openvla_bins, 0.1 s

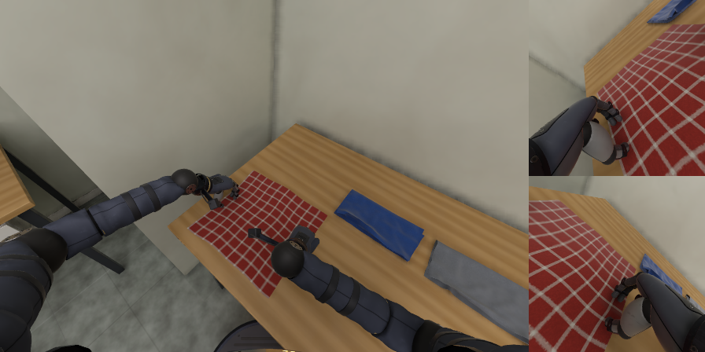R 96 222 669, 1 62 78, 54 -66 52, 36, tips 15 21 125, 23 72 125, 6 73 125, -10 40 66, -21 39 60. L -133 87 783, 2 63 78, -69 57 -44, 39, tips 15 -19 124, 24 -73 125, 7 -73 125, -10 -40 66, -22 -39 60. Base. Head 0 50. Camera 671, 0 -64 -77

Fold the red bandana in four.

128 128 128 128 128 128 72 128 129 128 128 127 128 128 127 128 128 128 128 128 128 128 128 128 128 128 128 128 80 128 128 128 128 128 128 128 128 128 128 128 128 128 128 128 128 128 128 128 128
